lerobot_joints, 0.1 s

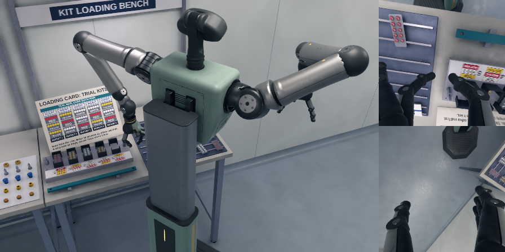R joints -28 128 32 129 -66 24 64, 411 -314 399, 0 0 -100, 0 100 0, 126, tips 0 -75 145, 23 74 147, 0 74 147, -23 74 147. L joints 28 104 -110 137 -8 -33 59, 97 401 101, 4 -3 -100, -86 51 -5, 26, tips 0 23 145, 23 -102 129, 0 -21 146, -23 -102 129. Torso joints 946. Base. Camera -956 -644 1312, 67 44 -60, 56 -83 1
{"right_j1.pos": -27.7, "right_j2.pos": 128.4, "right_j3.pos": 32.1, "right_j4.pos": 128.9, "right_j5.pos": -66.3, "right_j6.pos": 24.3, "right_j7.pos": 63.8, "right_grip.pos": 100, "right_thumb_x.pos": 0.0, "right_thumb_y.pos": -75.3, "right_thumb_z.pos": 145.1, "right_index_x.pos": 23.0, "right_index_y.pos": 73.6, "right_index_z.pos": 146.7, "right_middle_x.pos": 0.0, "right_middle_y.pos": 73.6, "right_middle_z.pos": 146.7, "right_ring_x.pos": -23.0, "right_ring_y.pos": 73.6, "right_ring_z.pos": 146.7, "left_j1.pos": 28.3, "left_j2.pos": 103.6, "left_j3.pos": -110.1, "left_j4.pos": 136.7, "left_j5.pos": -7.6, "left_j6.pos": -32.6, "left_j7.pos": 59.0, "left_grip.pos": 20, "left_thumb_x.pos": 0.0, "left_thumb_y.pos": 22.6, "left_thumb_z.pos": 144.9, "left_index_x.pos": 23.0, "left_index_y.pos": -102.3, "left_index_z.pos": 129.1, "left_middle_x.pos": 0.0, "left_middle_y.pos": -20.8, "left_middle_z.pos": 146.4, "left_ring_x.pos": -23.0, "left_ring_y.pos": -102.1, "left_ring_z.pos": 129.5, "t1.pos": 945.5, "forward.pos": 0.0, "left.pos": 0.0, "turn_left.pos": 0.0}

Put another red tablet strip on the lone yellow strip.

{"right_j1.pos": -27.8, "right_j2.pos": 128.4, "right_j3.pos": 32.1, "right_j4.pos": 128.8, "right_j5.pos": -66.3, "right_j6.pos": 24.4, "right_j7.pos": 63.8, "right_grip.pos": 100, "right_thumb_x.pos": 0.0, "right_thumb_y.pos": -75.3, "right_thumb_z.pos": 145.1, "right_index_x.pos": 23.0, "right_index_y.pos": 73.6, "right_index_z.pos": 146.8, "right_middle_x.pos": 0.0, "right_middle_y.pos": 73.6, "right_middle_z.pos": 146.8, "right_ring_x.pos": -23.0, "right_ring_y.pos": 73.6, "right_ring_z.pos": 146.8, "left_j1.pos": 30.3, "left_j2.pos": 94.9, "left_j3.pos": -105.6, "left_j4.pos": 139.1, "left_j5.pos": -17.8, "left_j6.pos": -42.4, "left_j7.pos": 71.5, "left_grip.pos": 20, "left_thumb_x.pos": 0.0, "left_thumb_y.pos": 22.2, "left_thumb_z.pos": 144.8, "left_index_x.pos": 23.0, "left_index_y.pos": -102.5, "left_index_z.pos": 128.9, "left_middle_x.pos": 0.0, "left_middle_y.pos": -20.1, "left_middle_z.pos": 146.2, "left_ring_x.pos": -23.0, "left_ring_y.pos": -102.4, "left_ring_z.pos": 129.2, "t1.pos": 945.5, "forward.pos": 0.2, "left.pos": 0.0, "turn_left.pos": 0.0}
